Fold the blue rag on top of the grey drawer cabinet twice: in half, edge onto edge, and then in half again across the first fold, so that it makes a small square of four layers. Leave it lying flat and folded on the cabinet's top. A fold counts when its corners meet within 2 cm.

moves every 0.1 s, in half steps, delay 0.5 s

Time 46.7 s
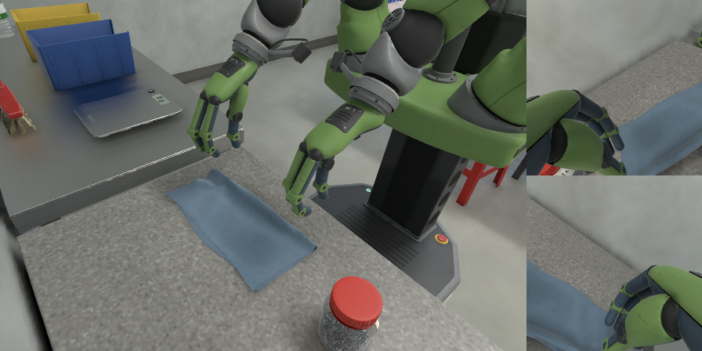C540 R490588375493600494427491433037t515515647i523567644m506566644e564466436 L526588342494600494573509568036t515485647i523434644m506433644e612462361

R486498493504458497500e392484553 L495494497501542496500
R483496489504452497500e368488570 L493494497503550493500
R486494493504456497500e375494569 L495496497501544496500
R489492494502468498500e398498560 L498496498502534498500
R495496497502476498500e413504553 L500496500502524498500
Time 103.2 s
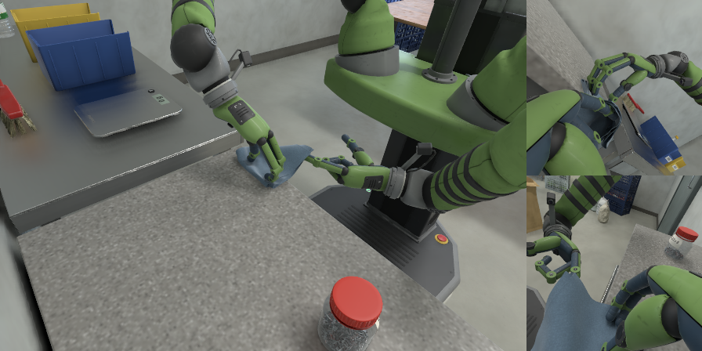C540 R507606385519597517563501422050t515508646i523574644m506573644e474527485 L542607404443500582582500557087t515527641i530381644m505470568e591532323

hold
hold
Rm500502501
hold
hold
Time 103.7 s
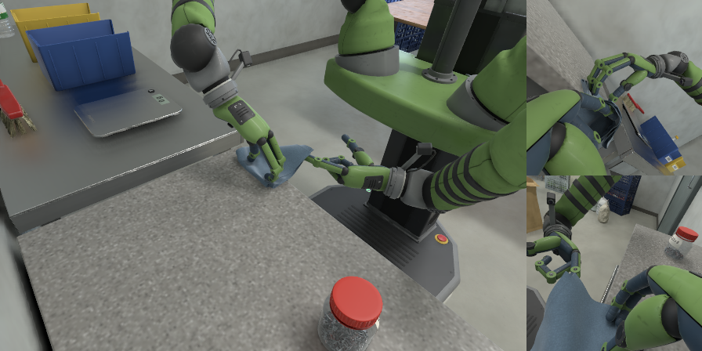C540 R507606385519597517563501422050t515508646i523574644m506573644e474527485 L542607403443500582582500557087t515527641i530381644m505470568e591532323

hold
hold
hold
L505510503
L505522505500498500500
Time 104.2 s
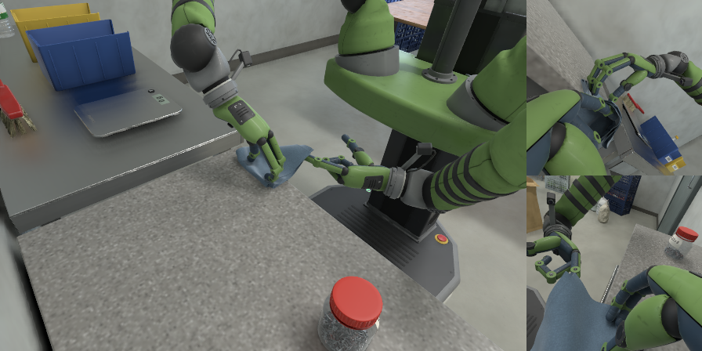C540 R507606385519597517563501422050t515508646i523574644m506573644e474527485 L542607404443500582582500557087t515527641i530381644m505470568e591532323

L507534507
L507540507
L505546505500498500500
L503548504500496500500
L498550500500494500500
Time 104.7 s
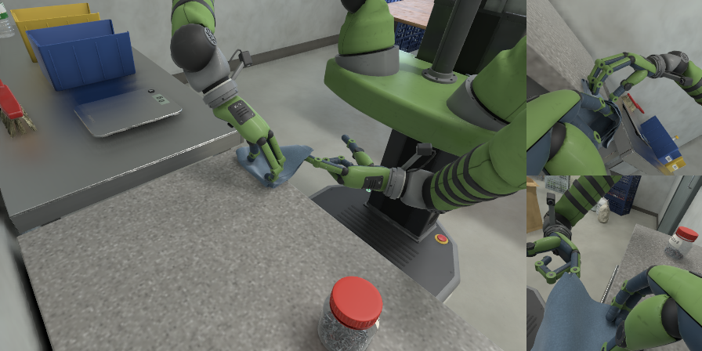C540 R507606385519597517563501422050t515508646i523574644m506573644e474527485 L542609404443500582582500557087t515527641i530381644m505470568e591534323

L498550498500494500500e493554506
L497550496500494500500
L499550494500494500500
L498550492500494500500
L501546487498494500500
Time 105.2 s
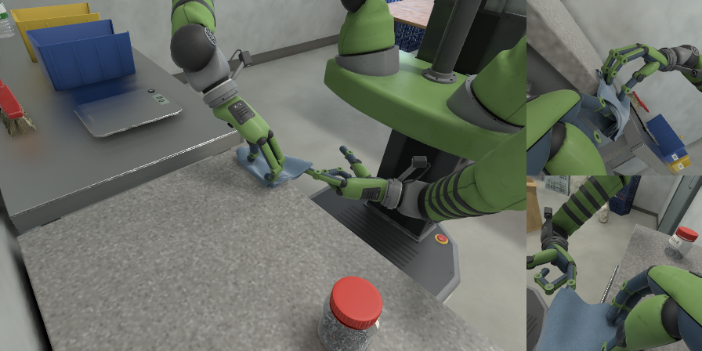C540 R507606385519597517563501422050t515508646i523574644m506573644e474527485 L543618405441500581581500559087t515527641i530381644m505470568e590545323

L516530476
L533512464500500498500
Rm499501501 L551496449500504498500e528474480
L559486439500506500500
L558468437500506500500
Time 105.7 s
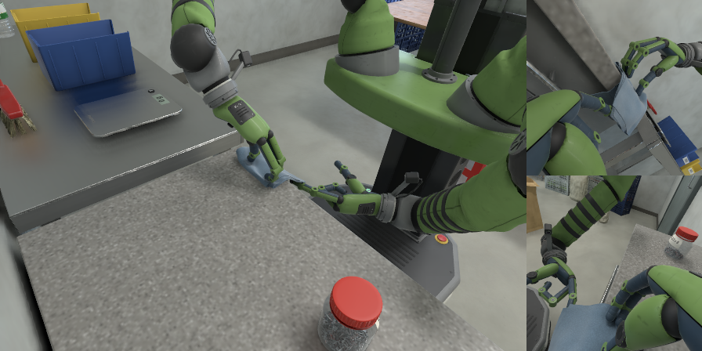C540 R507606385519597517563501422050t515508646i523574644m506573644e474527485 L542629403438500578578500562087t515527641i530381644m505470568e590556323

Rt501500500 L551450440500506500500
L540440449500506500500
Rt501500500m501502500 L526454466
Rt499500500
Rt499500500
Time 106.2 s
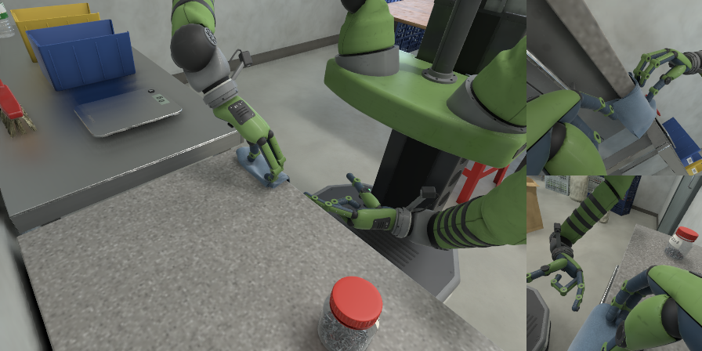C540 R507606385519597517563501422050t515508646i523574644m505573644e474527485 L552628391439500579579500561087t515527641i530381644m505470568e596552319

Rm500501501
R502498502
hold
hold
hold
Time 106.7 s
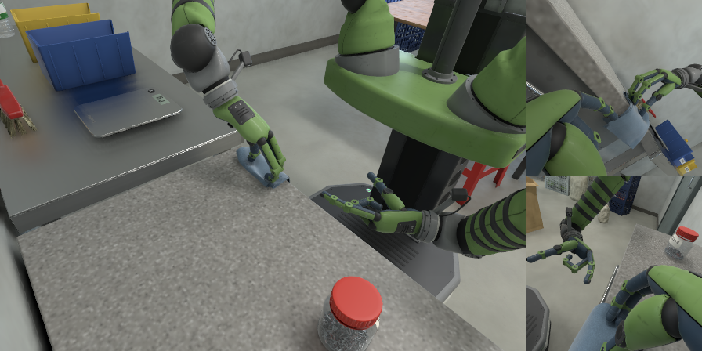C540 R507607385519597517563501422050t515508646i523574644m506574643e474527485 L556621386441500581581500559087t515527641i530381644m505470568e601541316

hold
hold
hold
hold
hold
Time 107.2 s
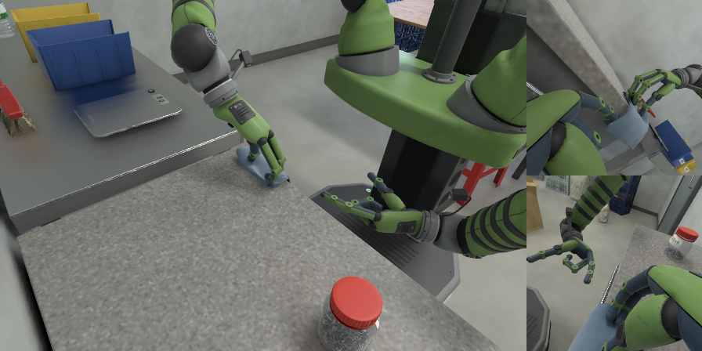C540 R507606385519597517563501422050t515508646i523574644m506574644e474527484 L556621386441500581581500559087t515527641i530381644m505470568e601541316

R500500502498500502500
R502502502495500507500
R502502502494500511500
R502502502493500514500
R498502498491500514500m500500501
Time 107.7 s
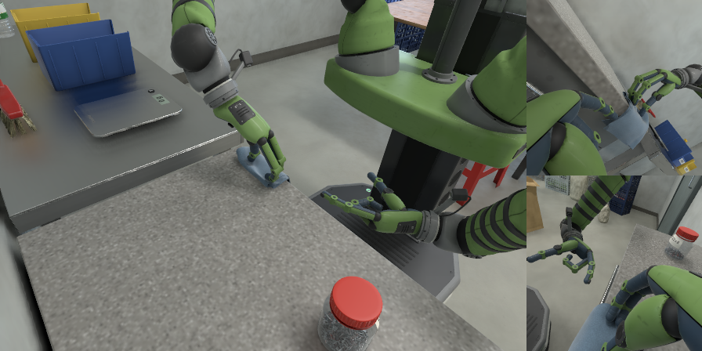C540 R507606385519597517563501422050t515508646i523574644m506574644e474527485 L556621386441500581581500559087t515527641i530381644m505470568e601541316

R495502495491500516500
R488502492491500516500m499501501
R485502489491500516500
R478502484491500516500
R476502481491500516500i500499500
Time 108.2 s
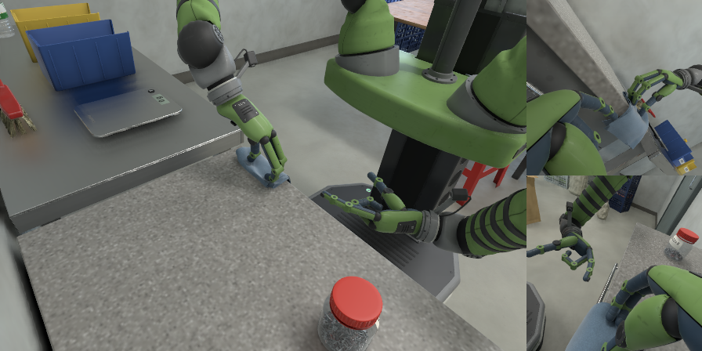C540 R506607385511599512563502422050t515508646i523574644m506573644e475523486 L556621386441500581581500559087t515527641i530381644m505470568e601541316

R473504477491500514500
R468502474
R466502472
R464502473m500502500
R464502473500500502500i500501500
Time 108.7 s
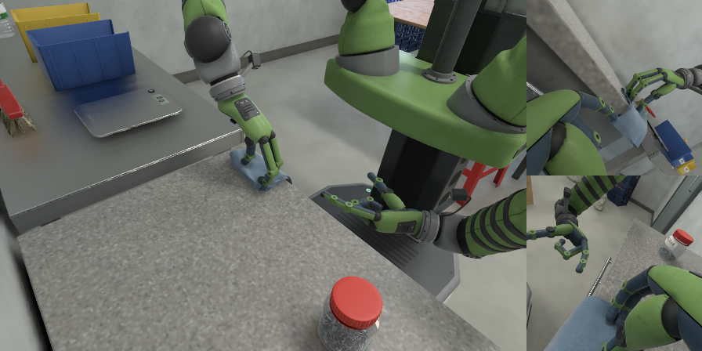C540 R502607381500600505563504422050t515508646i523573644m506573644e476519486 L556621386441500581581500559087t515527641i530381644m505470568e601541317

R464502473
R466502472
R466502472
R464502473
R463502471m501501501
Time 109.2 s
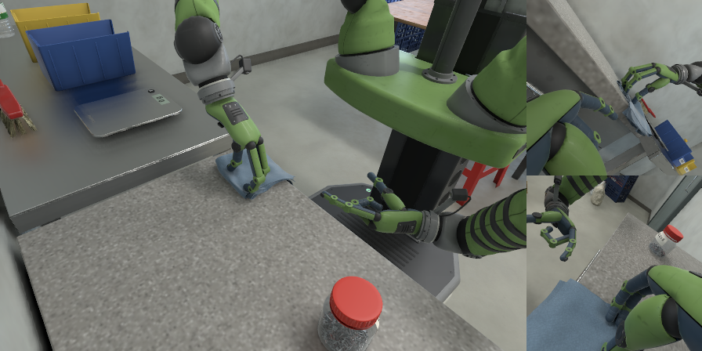C540 R495607376498600503563504422050t515508646i523573644m506574644e476521482 L556621386441500581581500559087t515527641i530381644m505470568e601541316

R463502471t500501500
R466502474m501500501
R471504477
R478504484
R485502489m499501500
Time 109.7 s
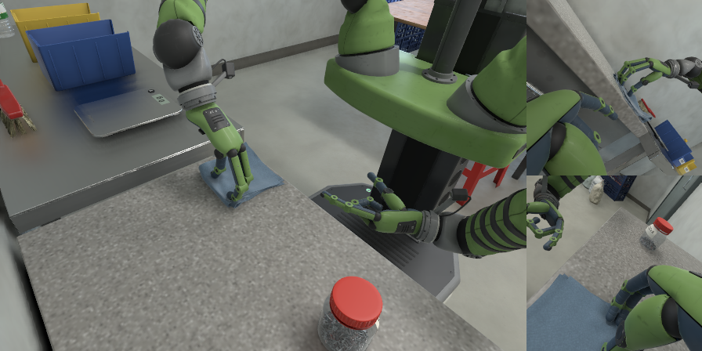C540 R488607370498600503563504422050t515508646i523573644m506574644e476525477 L556621386441500581581500559087t515527641i530381644m505470568e601541316

Rt500499500
hold
hold
hold
R498472502 L504490497
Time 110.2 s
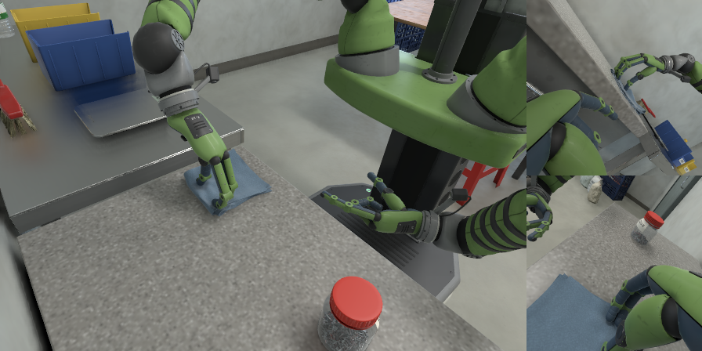C540 R482607366498600503563504422049t515509646i523573644m507573644e476528473 L556621386441500581581500559087t515527641i530381644m505470568e601541316

R493442506500502500500 L505480495
R477414517500506500500 L508470490500502500500
R459404531500510500500 L510464490
R434408548498514500500m500499500 L510460488500504500500
R420414557498516498500e498468560 L508458488
R409420566498518498500e496478562 L506458489
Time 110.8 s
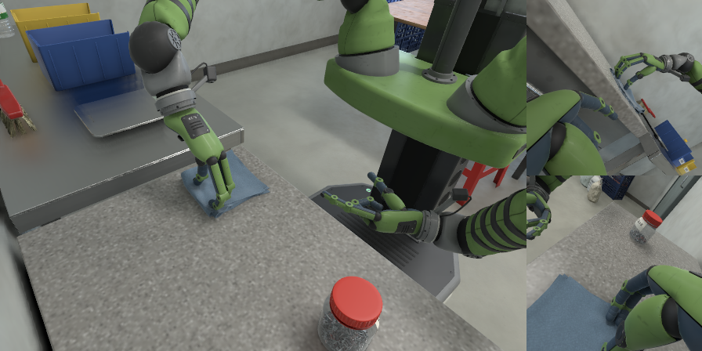C540 R481602365497600503562504422050t515508646i523573644m506574644e476526473 L557619385441500581581500559087t515527641i530381644m505470568e602539316

R407424566498518498500 L506458489
R411428565498518498500 L506460489
R416432560498518498500 L506462489
R427440554498516498500 L506466491
R434446548498514500500 L505470493
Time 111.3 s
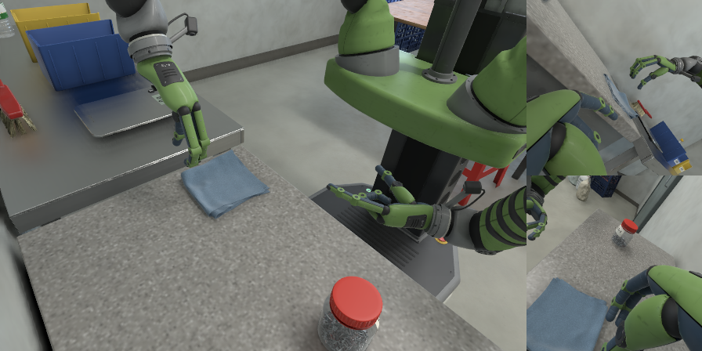C540 R466584376498600502554503416050t515508646i523573644m506573644e477517483 L558611383443500582582500557087t515527641i530381644m505470568e604530316

R447454540500512500500 L505476493
R458464533500510500500 L503480495e501478506
R474476522 Le497486505
L502492500
hold
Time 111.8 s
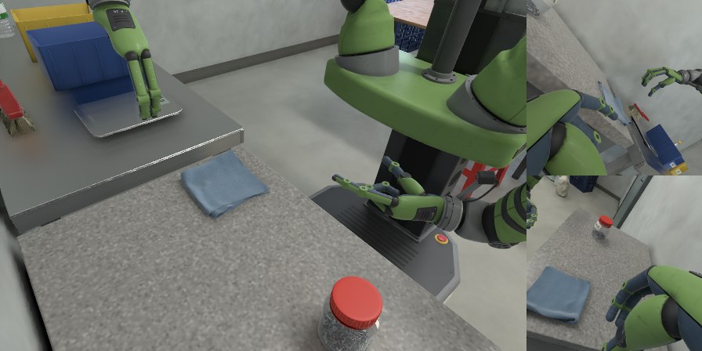C540 R451572386499600500544501410050t515508646i523573644m506573644e477512493 L559605380443500582582500557087t515527641i530381644m505470568e607521317

hold
hold
Lm500500501
Li498503500m500502515
Li496506500m500487549
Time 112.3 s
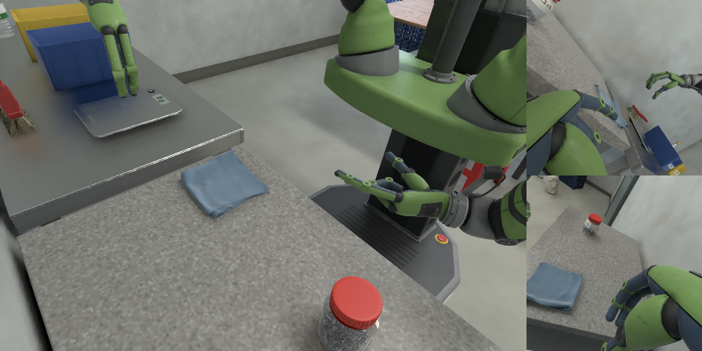C540 R445567390500600500540501409050t515508646i523573644m506573644e478510495 L560602380443500582582500557087t515527641i530381644m505470568e607518318

Li494507500m500453568
Lm502428555
hold
Li499501500
Lm500483500
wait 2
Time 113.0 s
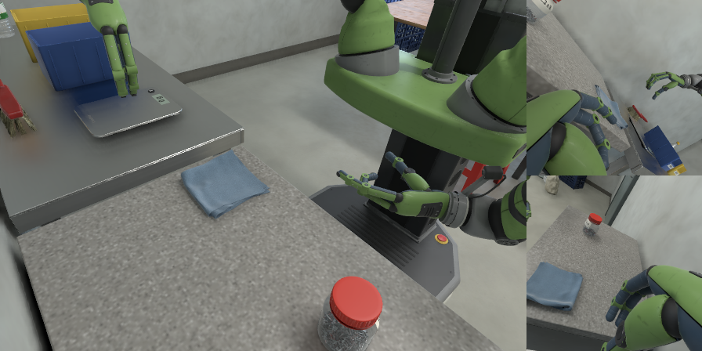C540 R445567390500600501540501409050t515508646i523573644m506573644e478510495 L560602380443500582582500557104t515527641i524389644m506428639e607518318

hold
hold
hold
hold
hold
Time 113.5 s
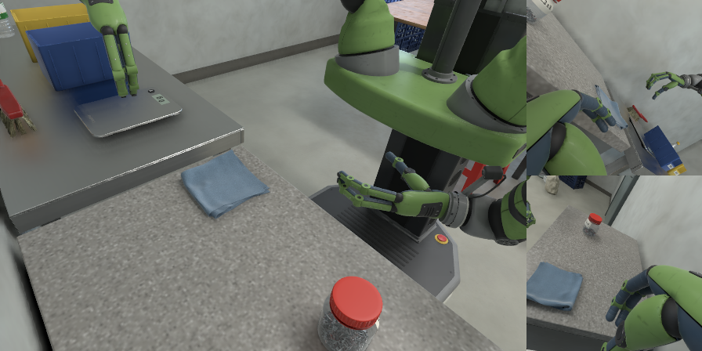C540 R445567390500600501540501409050t515508646i523573644m506573644e478510495 L560602380443500582582500557118t515528641i523390644m506390644e607518318

hold
hold
hold
hold
hold
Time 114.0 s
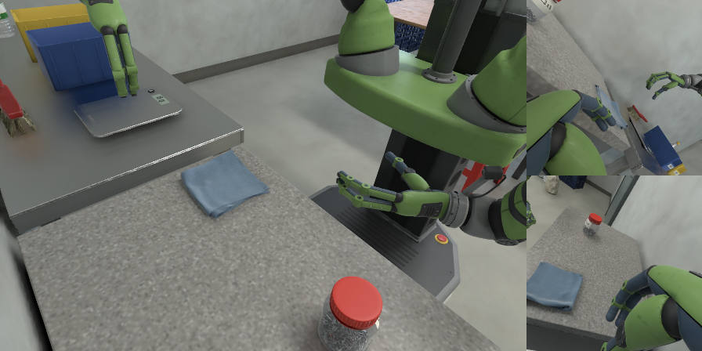C540 R445567390500600501540501409050t515508646i523573644m506573644e478510495 L560602380443500582582500557118t515528641i523390644m506390644e607518318

hold
hold
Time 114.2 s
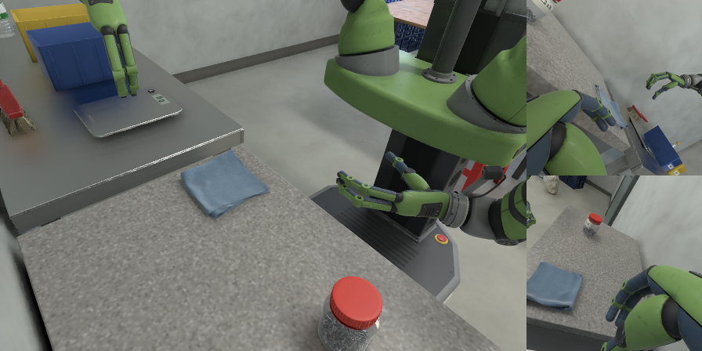C540 R445567390500600501540501409050t515508646i523573644m506573644e478510495 L560602380443500582582500557118t515528641i523390644m506390644e607518318

hold
hold
hold
hold
hold
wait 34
done
